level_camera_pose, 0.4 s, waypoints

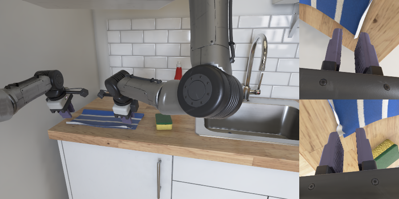R -87 313 675, 7 90 43, 26 -43 86, 22. L -346 312 727, 7 90 42, -7 43 -90, 22. Base. Camera 1279, 0 33 94, 100 1 0
R478578419507590543526457586022 L414578432507590542493543410022 B500500500

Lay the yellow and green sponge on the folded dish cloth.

R483574420502592540503460592064 L412573430506590542497543410054
